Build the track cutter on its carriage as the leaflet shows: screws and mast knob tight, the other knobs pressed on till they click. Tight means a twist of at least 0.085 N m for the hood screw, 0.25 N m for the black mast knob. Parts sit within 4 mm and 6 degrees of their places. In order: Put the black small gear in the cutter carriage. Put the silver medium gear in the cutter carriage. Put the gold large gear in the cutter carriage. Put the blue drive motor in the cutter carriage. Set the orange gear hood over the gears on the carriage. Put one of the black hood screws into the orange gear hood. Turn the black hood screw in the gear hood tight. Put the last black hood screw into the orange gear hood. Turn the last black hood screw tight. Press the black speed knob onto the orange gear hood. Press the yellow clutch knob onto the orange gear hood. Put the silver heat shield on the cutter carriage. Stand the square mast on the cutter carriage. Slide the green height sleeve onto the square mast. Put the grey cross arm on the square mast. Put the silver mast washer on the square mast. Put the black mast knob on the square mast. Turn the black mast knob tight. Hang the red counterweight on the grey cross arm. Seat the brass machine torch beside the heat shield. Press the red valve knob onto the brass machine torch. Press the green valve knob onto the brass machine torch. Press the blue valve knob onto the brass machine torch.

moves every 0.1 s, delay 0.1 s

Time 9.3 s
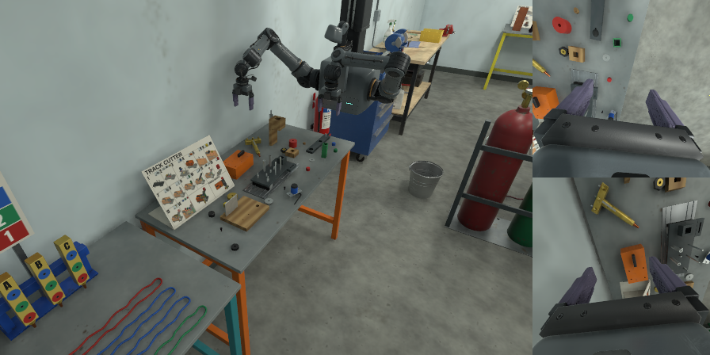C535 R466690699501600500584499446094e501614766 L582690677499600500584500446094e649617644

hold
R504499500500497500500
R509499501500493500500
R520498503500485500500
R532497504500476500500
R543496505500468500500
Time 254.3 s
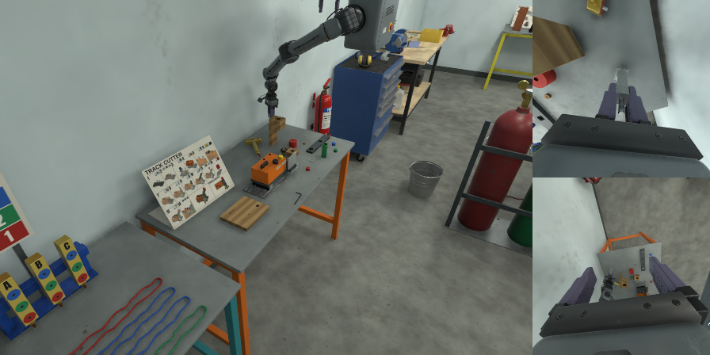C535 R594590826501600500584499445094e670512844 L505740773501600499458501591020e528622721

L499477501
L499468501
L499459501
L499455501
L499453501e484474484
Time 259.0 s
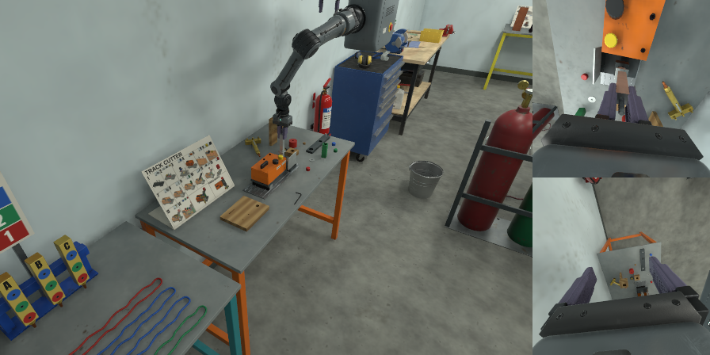C535 R594590826500600500584500445094e670512844 L519719661501600500416500555020e540588623

L499503500
L500502500
hold
L499499500
hold
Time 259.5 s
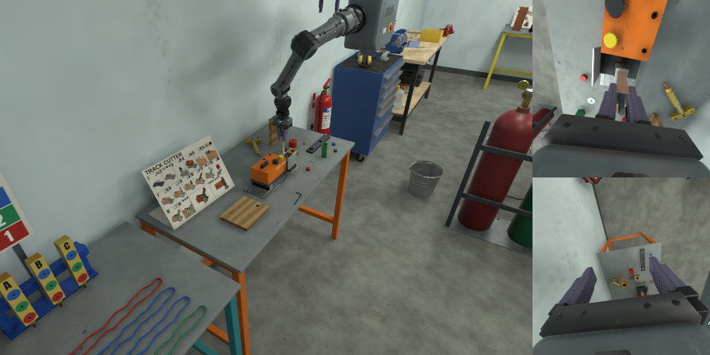C535 R594590826500600500584500445094e670512844 L519721661501600500416500555020e539589624

hold
L500500500
L500503499e495500504
L500506499e494502506
L499508500e495506506
L500509500
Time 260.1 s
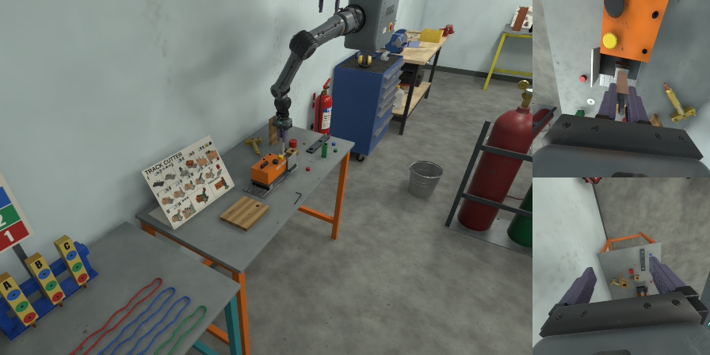C535 R594590826500600500584500445094e670512844 L518724661501600500416501555020e537591626

L500507499
L499504499
L500502499
hold
L499499500
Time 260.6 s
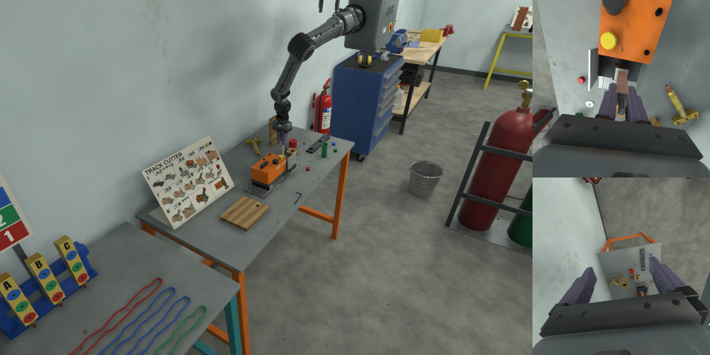C535 R594590826500600500584500445094e670512844 L519727661501600500416500555020e536592627

L499499500499499500500
hold
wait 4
L499498499
hold
hold
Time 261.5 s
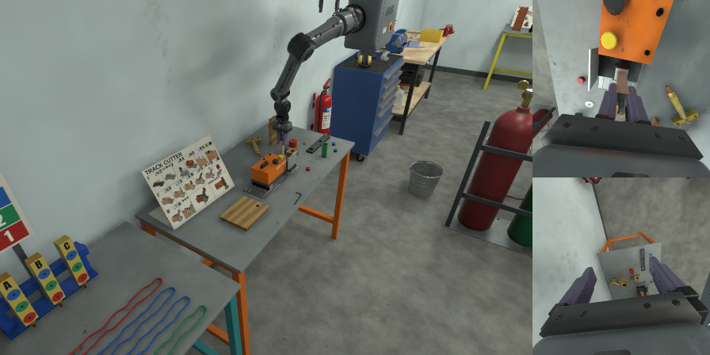C535 R594590827500600500584500445094e670512844 L519728661501600500416501554020e536592627

L499500499500500501514
L499500499500500501508
hold
hold
hold
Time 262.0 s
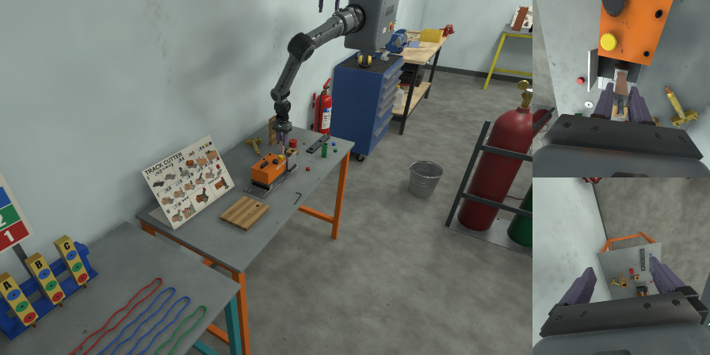C535 R594590826500600500584500445094e670512844 L518728661500600500416500554028e536592627

hold
hold
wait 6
L501495501
L501490501
L500481499
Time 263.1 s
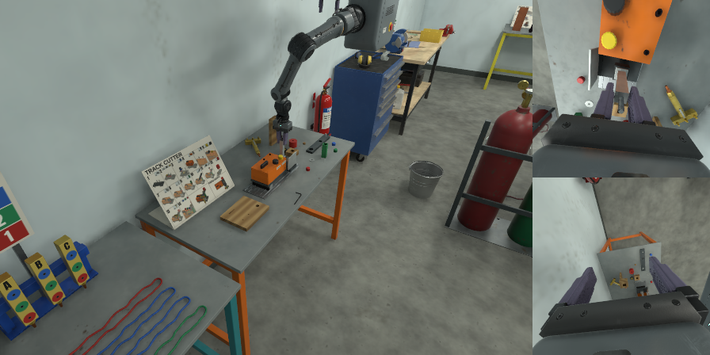C535 R594590826500600500584500445094e670512844 L519726661500600500416500554028e537592627

L500473499
L501467501
L503466505
L508474512
L514485520
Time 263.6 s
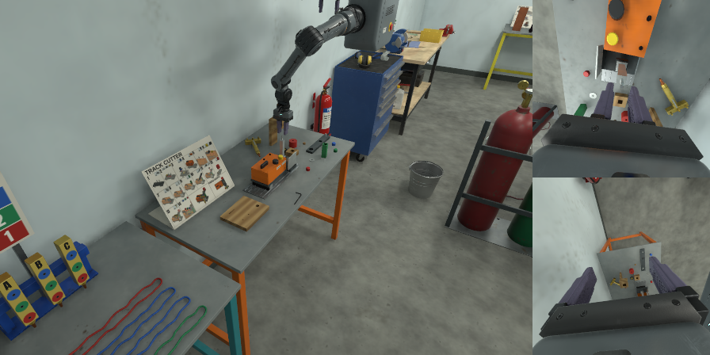C535 R594590826500600500584500445094e670512844 L520709663500600500416500554028e544584619

L522498530
L527507537
L530512541
L530513542
L531514542e473523531
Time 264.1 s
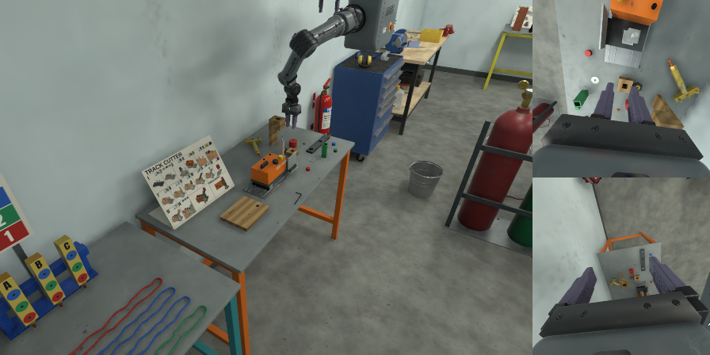C535 R594590826501600500584499445094e670512844 L533712681500600500416500554028e538589625

L531514541e473524536
L530513541
L531513541
L528514538
L524514533
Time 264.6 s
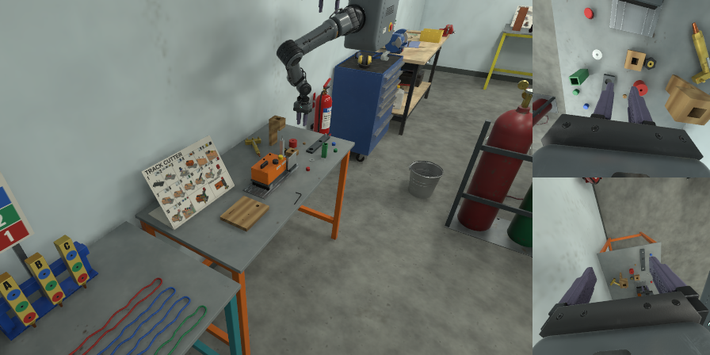C535 R594590826501600500584500445094e670512844 L550719703500600500416500554028e525603644

L518513524
L512512516
L505511507
L502509502
L500506500
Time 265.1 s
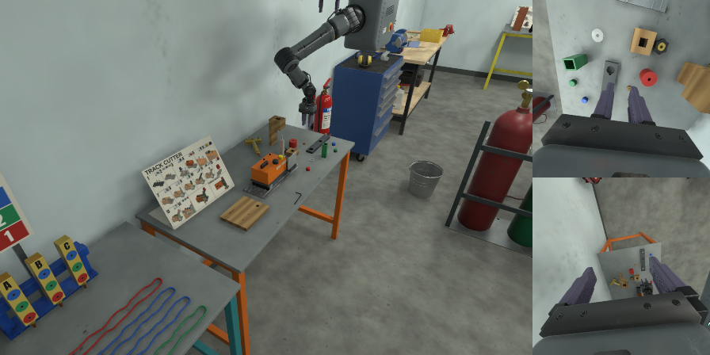C535 R594590826501600500584500445094e670512844 L557727713500600500416500554028e523615659

L500503500e498499503
hold
L499501500
hold
hold
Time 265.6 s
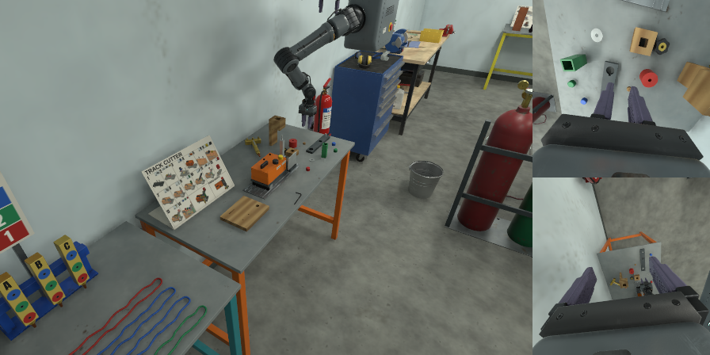C535 R594590826500600500584500445094e670512844 L557728713500600500416500554028e522615659

B499500500
B491500500
B477500500
B462499500
B451499500
B448499500
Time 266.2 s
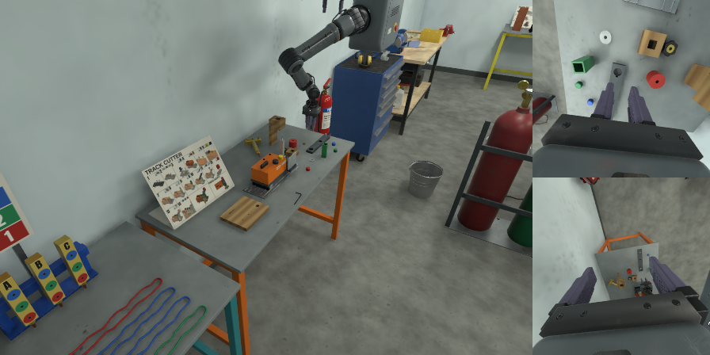C535 R602590822500600500584500445094e678512839 L565728708500600500416500554028e530615655

B451500501
B461500501
B475500500
B490499500
hold
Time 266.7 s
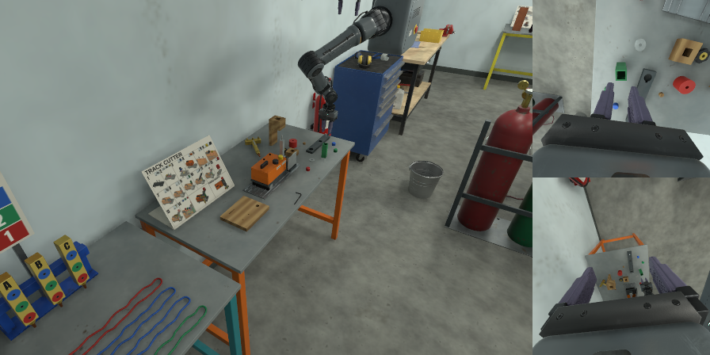C535 R622590809501600500584499445094e697512826 L585728695500600500416500554028e550615642

hold
hold
hold
hold
L500502500500499500500
L500505500500497500514
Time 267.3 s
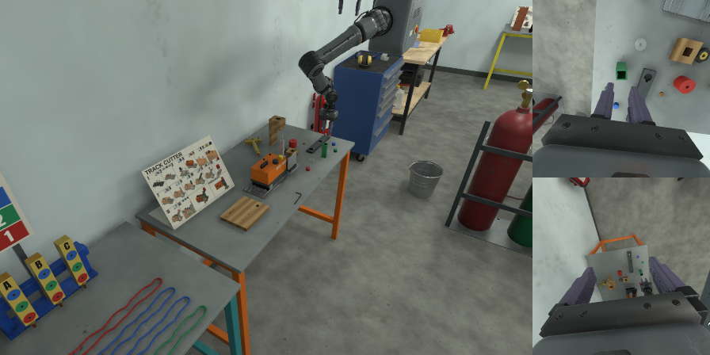C535 R622590809500600500584500445094e697512826 L585728695500600500416500554028e550615642

L500510500500495500500
L499515500500493500500
L499518499500491500500
L500518499500491500500
L500516499500493500500
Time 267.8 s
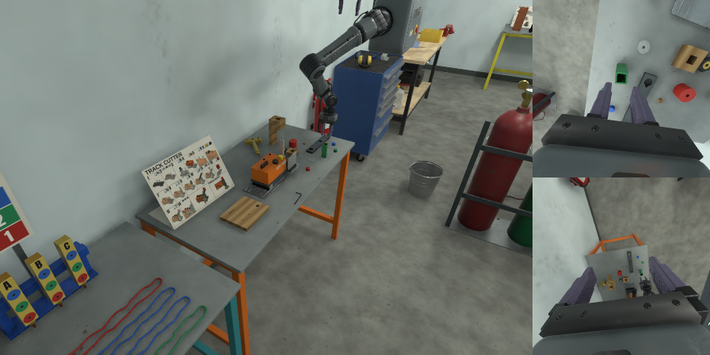C535 R622590809500600500584500445094e697512826 L584734695500600500410500544041e552618643

L500513500501495500500
L499510500
L499508500500499500500
L500505500
L501502500
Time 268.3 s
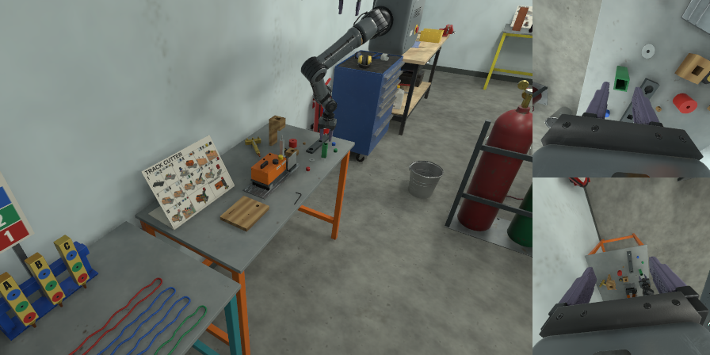C535 R622590809500600500584500445094e697512826 L584741695500600500407500536042e554622644

L500501499
hold
hold
hold
L500503500
L500507501
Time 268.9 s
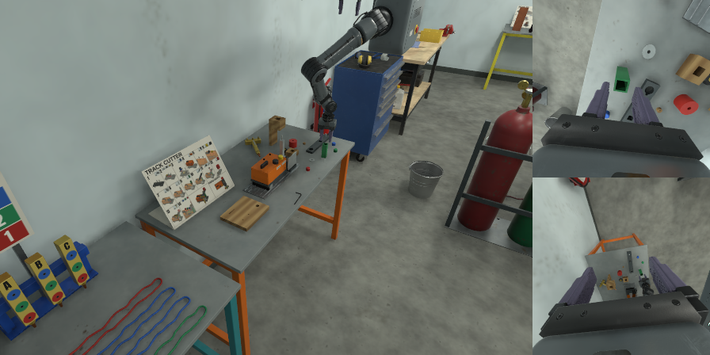C535 R622590809500600500584500445094e697512826 L584742695500600500407500536042e554622644

L500513501
L500517501e501507509
L500518500500501500500
L500517500
L501512500
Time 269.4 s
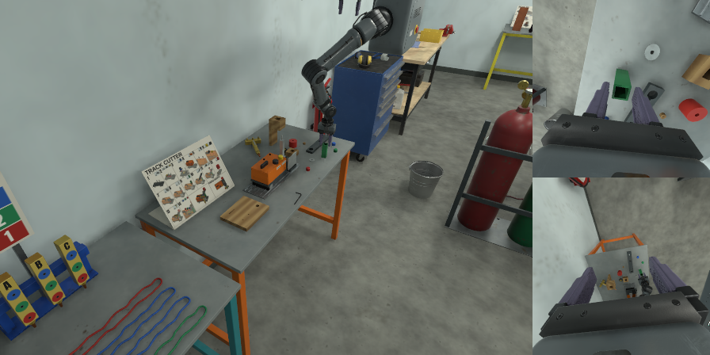C535 R622590809500600500584500445094e697512826 L584751695500600500407500537042e555627648

L500507500
L499503501
hold
L500500500
L500500500500500500460
L500500499500500500460
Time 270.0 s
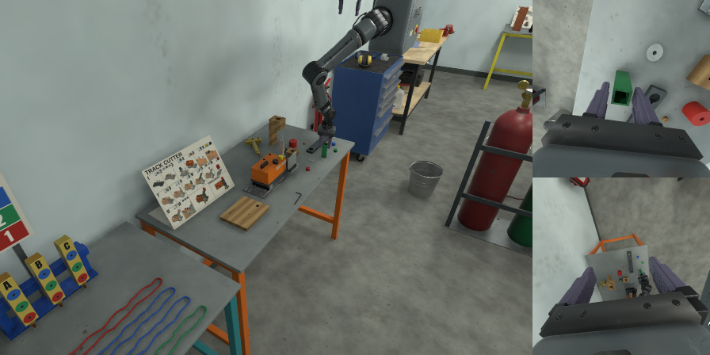C535 R622590809500600500584500445094e697512826 L584753695500600500407500537042e556628649

L500500500500500500460
L500500500500500500462
hold
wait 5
L500498500
L500496500
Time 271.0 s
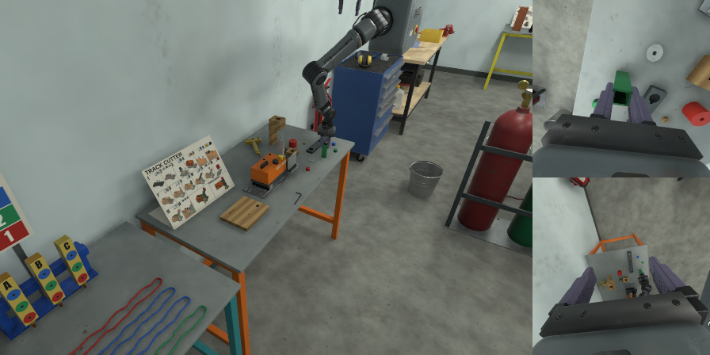C535 R622590809500600500584500445094e697512826 L584753695500600500407500537029e556628649

L500492500
L499489500
L497485499
L493481496
L485476492500501500500
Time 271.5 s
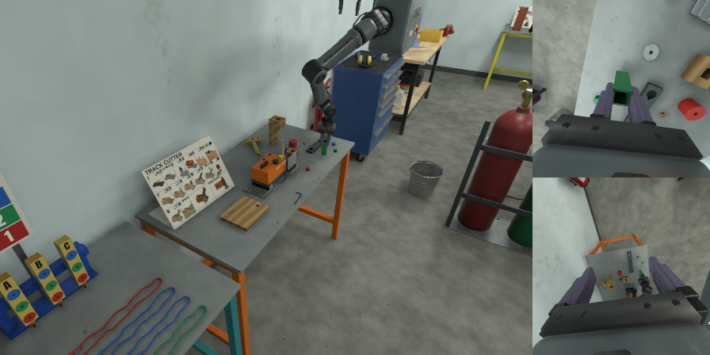C535 R622590809500600500584500445094e697512826 L584747695500600500407500537029e555625646

L477473488500502500500
L469471484500503499500e493470479
L464469482500503500500e494466477
L461467481500503500500
L462467480499503500500
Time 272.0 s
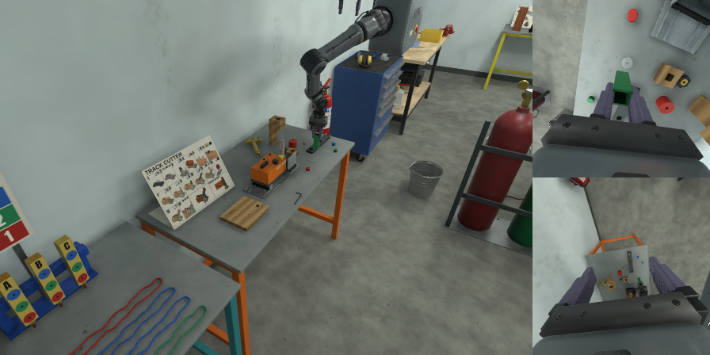C535 R622590809500600500584500445094e697512826 L568731687501600501409500541029e551611635

L462467480500503500500
L464466480500503500500
L463466480500503500500
L462467481500503500500
L462467480500503500500
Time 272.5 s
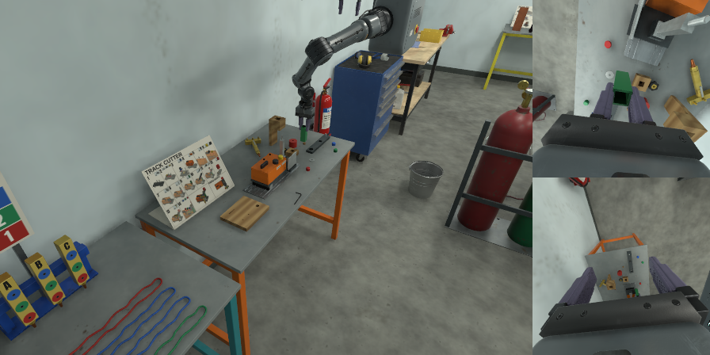C535 R622590809500600500584500445094e697512826 L547713676501600501412501547029e555595621

L462467480499503501500
L462468480499503501500
L462468480500503500500
L465472481500503500500
L470477484500503500500
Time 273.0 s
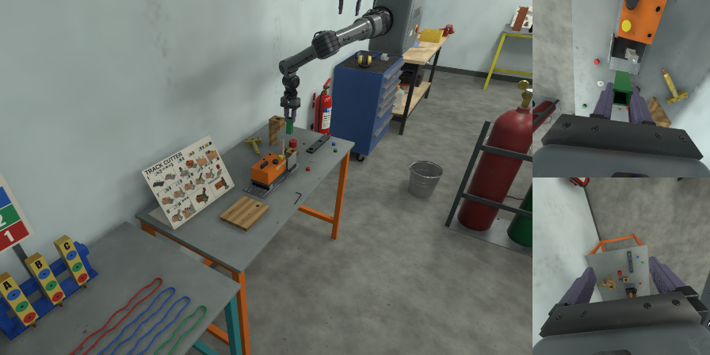C535 R622590809500600500584500445094e697512826 L527695665501600500415501552029e560587613

L478488489
L485498492500501501500
L493507496
L498511499
L500509500
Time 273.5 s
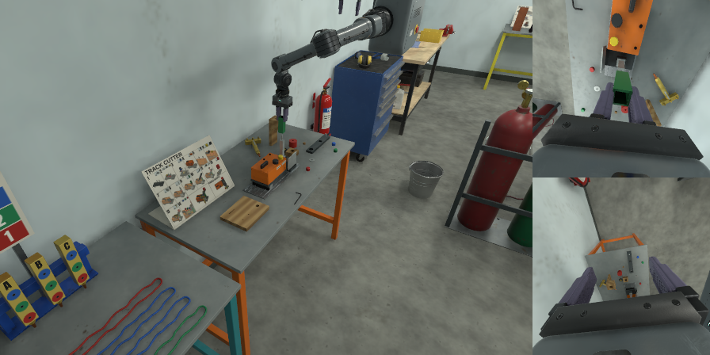C535 R622590809500600500584500445094e697512826 L518694661501600500416500554029e560586613

L499505500
hold
hold
hold
L500501500
L500503500
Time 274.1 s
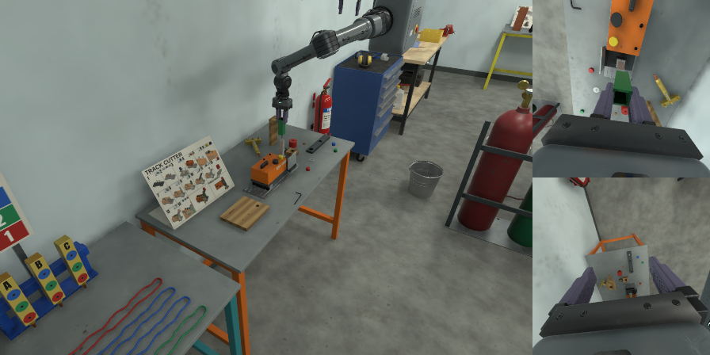C535 R622590809500600500584500445094e697512826 L518695661500600500416500554029e559586613

L501507500
L501510501
L501512501
L501511500
L501508499e496499504
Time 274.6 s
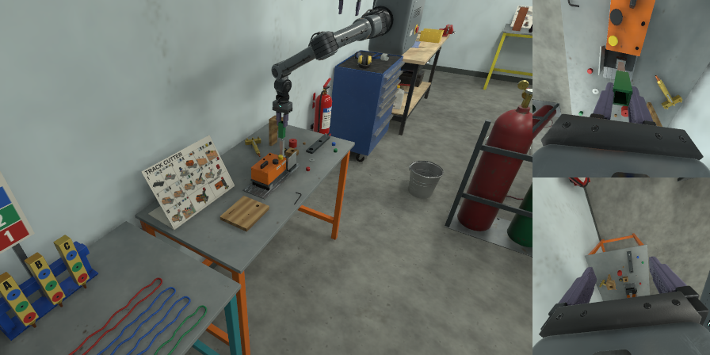C535 R622590809500600500584500445094e697512826 L518701661500600500416500554029e558588615

L500505500e496498504
L499501501500500500500e498500502
Le500500500
hold
hold
hold
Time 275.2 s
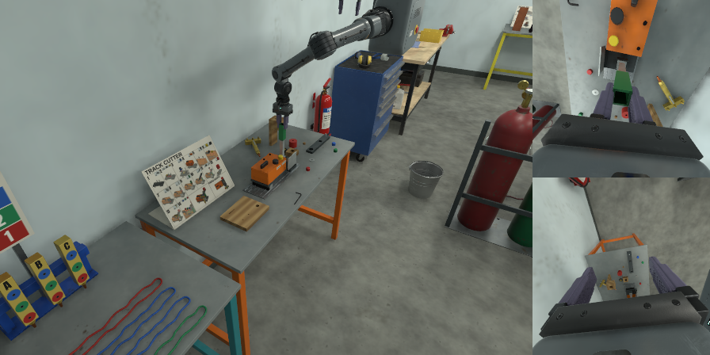C535 R622590809500600500584500445094e697512826 L519703661501600500416500554029e557588616

hold
L500500500
L500501500
L500503500
L499504500
L500504500
L500504500
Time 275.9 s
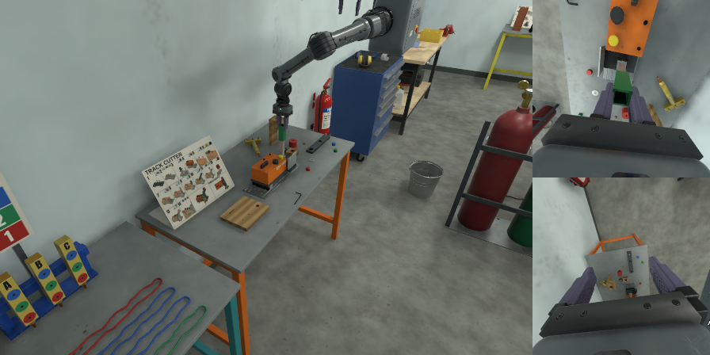C535 R622590809500600500584499445094e697512826 L519705661501600500416500554029e556588617

L500504500
L500503500
L500502500
hold
hold
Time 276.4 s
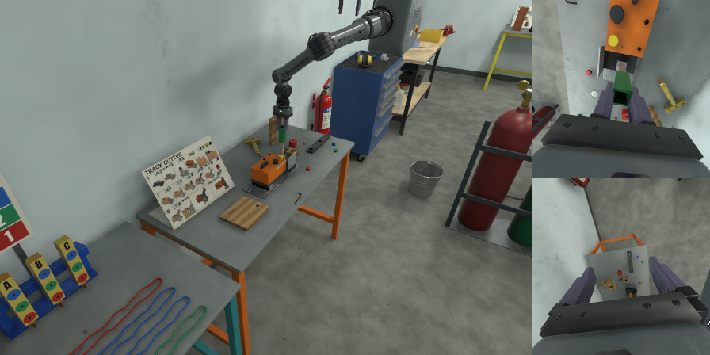C535 R622590809500600500584499445094e697512826 L519707661501600500416500554029e556589618

hold
L500502500
L500505500
L500511500
L499515500
L500518500
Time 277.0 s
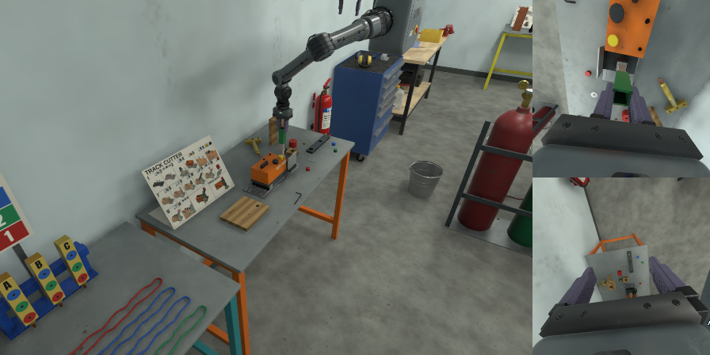C535 R622590809500600500584500445094e697512826 L519711661501600500416500554029e555591620

L500520500
L500520500
L500520500
L500520500
L500519500
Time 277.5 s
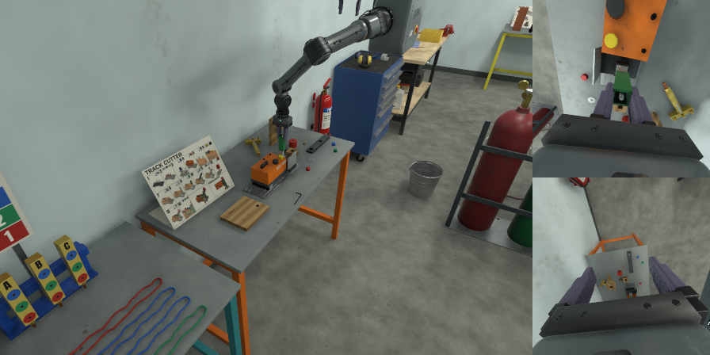C535 R622590809501600500584500445094e697512826 L519721661501600500416500554029e553596624

L500516500
L500514500
L500509500
L500505500
hold
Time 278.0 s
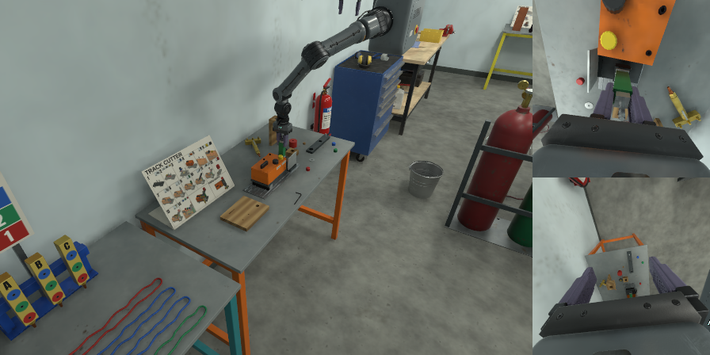C535 R622590809501600500584500445094e697512826 L519730661501600500416500554029e551601628

L500500500
hold
hold
L500500500500500500515
L500500500500500500509
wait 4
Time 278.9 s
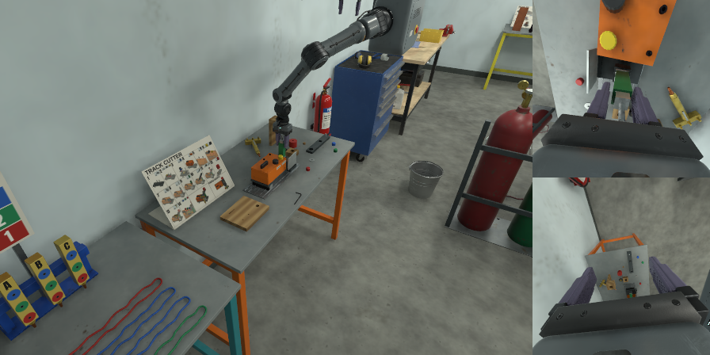C535 R622590809500600500584500445094e697512826 L519731661501600500416500554044e551601628

hold
hold
hold
hold
L500496500
L500490500
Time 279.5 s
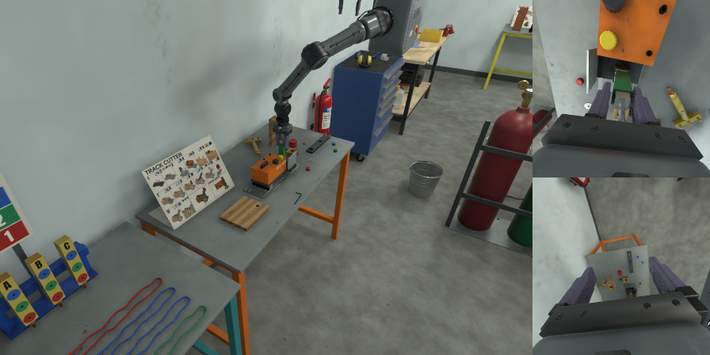C535 R622590809500600500584500445094e697513826 L519731661501600500416500554038e551601628

L499480499
L499471499
L499463500
L500460501
L502463503
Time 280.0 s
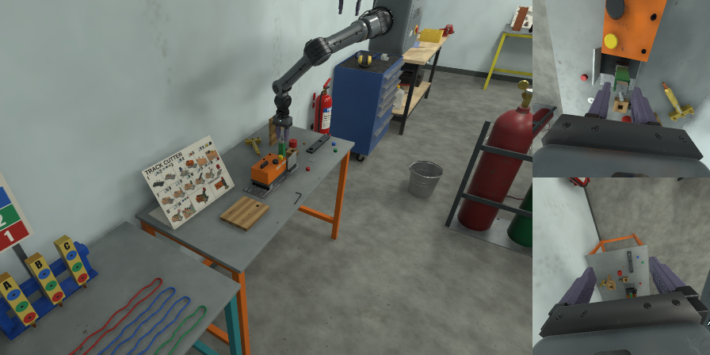C535 R622590809500600500584500445094e697513826 L519718661500600500416500554038e554595622

L507470507
L513484516
L520499523e494501508
L527513531e489507516
L530521536500501500519
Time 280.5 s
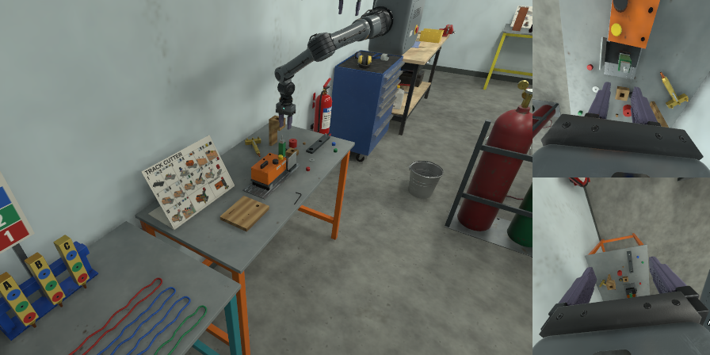C535 R622590809500600500584500445094e697512826 L524706667501600500416500554038e556590618

L533525538
L532524538
L531524537
L531525537
L531525537e490522535
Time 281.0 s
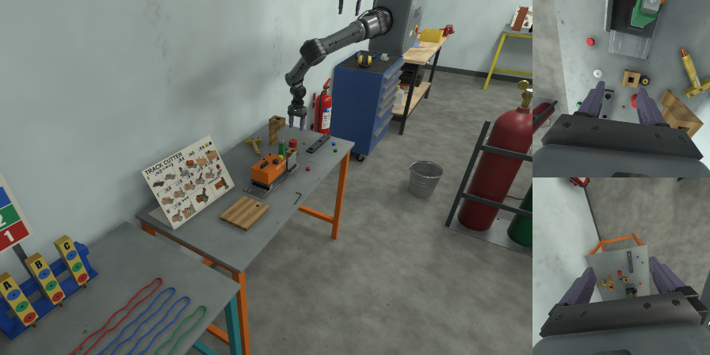C535 R622590809501600500584499445094e697512826 L543720689500600500416501555057e548602635

L532525537500501500500
L531525537
L532526537
L532525538
L533525538
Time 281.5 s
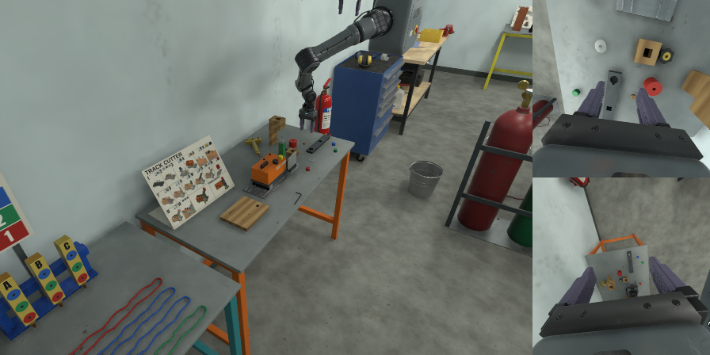C535 R622590809501600500584499445094e697512826 L559733708501600500417501556057e546614652

L532524538500501500500e510526542
L531524537e512524542
L528523534e515523538
L526522530e517521533
L519518523
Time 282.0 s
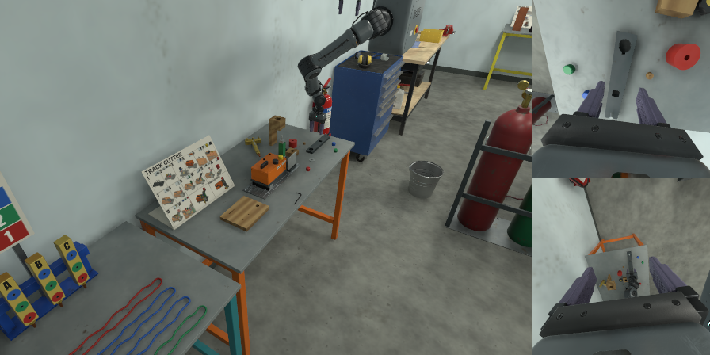C535 R622590809501600500584499445094e697512826 L576746728501600499417501556057e553629674

L513514516
L506511507
L502508502
L500505500
L499503500
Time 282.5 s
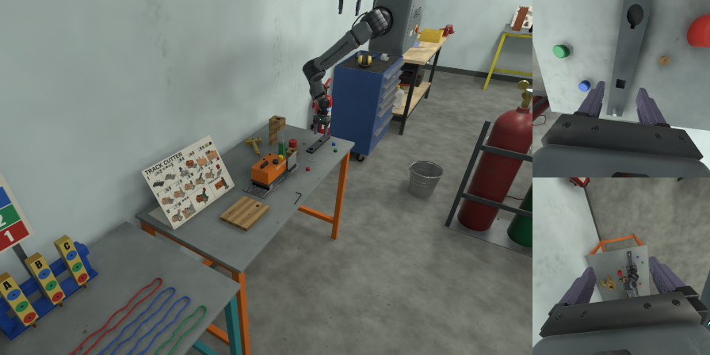C535 R622590809501600500584500445094e697512826 L583754735501600499417501556057e559635683

hold
hold
hold
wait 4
L499502500
L499506500
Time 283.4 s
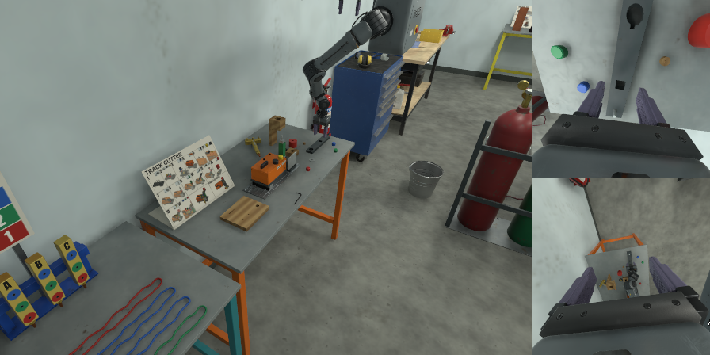C535 R622590809500600500584500445094e697512826 L582755735501600500417501556057e559635683

L500512499
L500516499501501500500
L500519499
L500520500
L500519500
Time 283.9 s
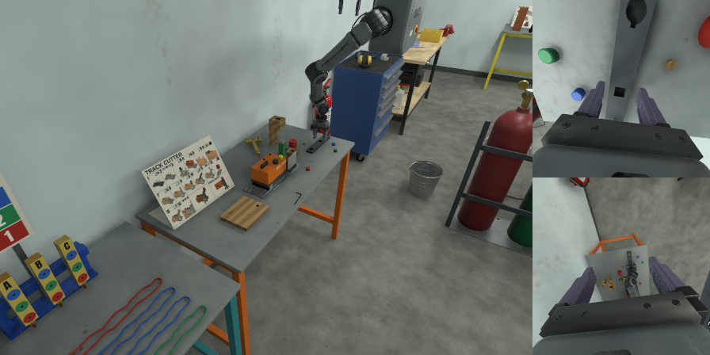C535 R622590809500600500584500445094e697512826 L582763735501600500418501557057e563638685

L500516500
L499511500
L500507500
hold
hold
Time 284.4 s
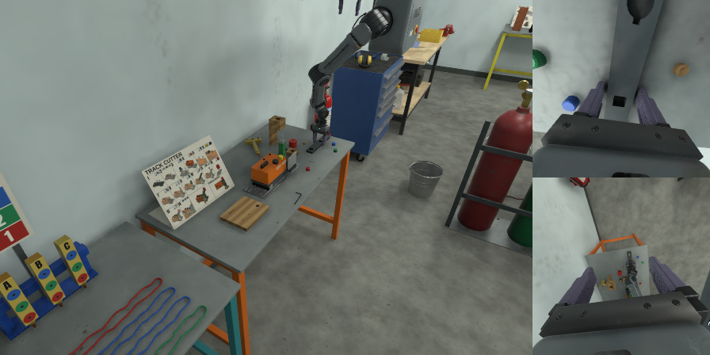C535 R622590809500600500584500445094e697512826 L582769735501600500418501557057e567642687

L499500500500500500460
L499500500500500500460
L500500500500500500460
L500499500500500500460
L500500500500500500460
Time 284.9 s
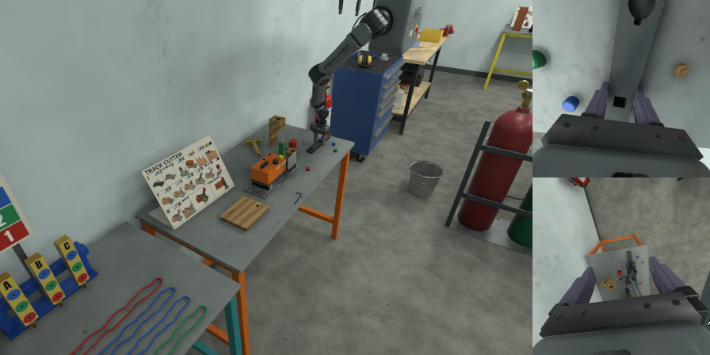C535 R622590809500600500584500445094e697512826 L582769735501600500418501557044e567642687

L500500500500500500490
L500500500500500500490
L500500500500500500490
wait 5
L500498500
L500496500
L499491500e493494499
L499487500500499500500
L497483496500498500500
L494479491500495500500
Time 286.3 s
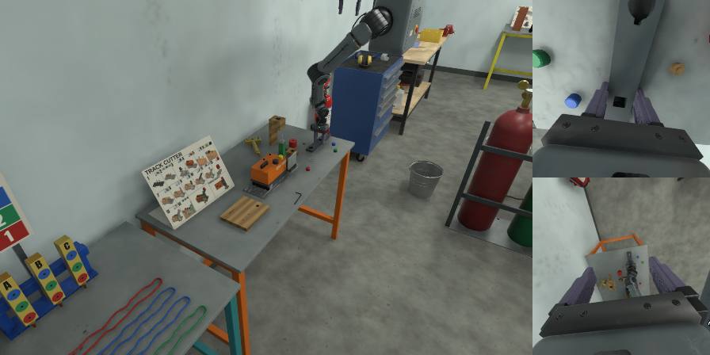C535 R622590809500600500584500445094e697512826 L582766735501600500418500557044e565640686

L485476483500490500500
L480474476500485500500
L475473468500481500500e482481461
L472472465500479500500e484479458
L470472463500478500500e487478456
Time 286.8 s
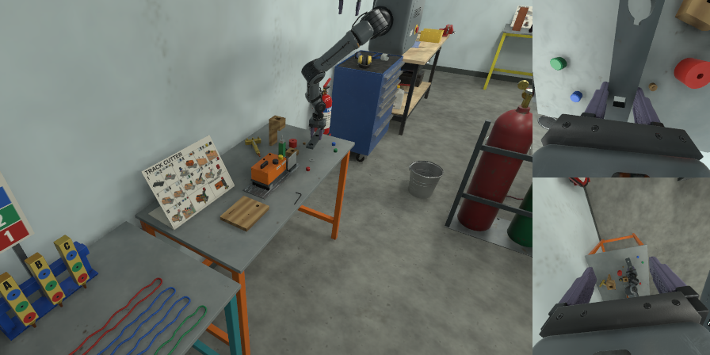C535 R622590809500600500584500445094e697512826 L572752722500600501405500533044e554630665

L470472462499478500500
L470471462500478500500
L469471462500477500500
L470471461500477499500
L470471464500478499500
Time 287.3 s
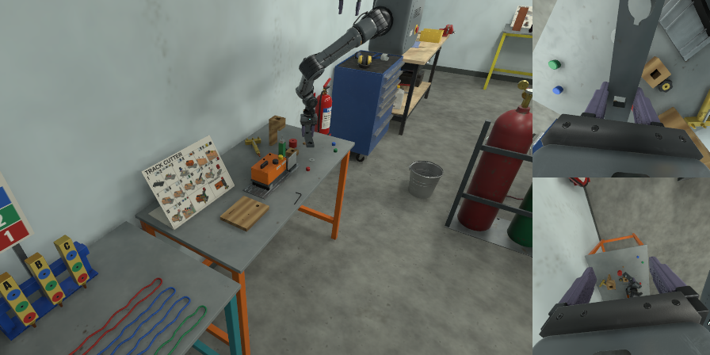C535 R622590809500600500584500445094e697512826 L555736701500600501401500489044e552617641

L470472463499478500500
L470472463500478500500e505473469
L470471462500478500500e506472471
L470471462500477500500e508474473
L470471462500477500500
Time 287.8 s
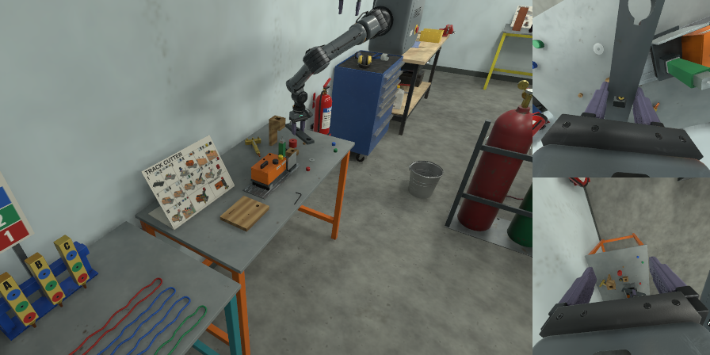C535 R622590809500600500584500445094e697512826 L540722682500600501412501453044e554605626

L470472462499478500500
L471474465499480500500
L475478470500482500500
L481488477500486501500
L487497484500490501500
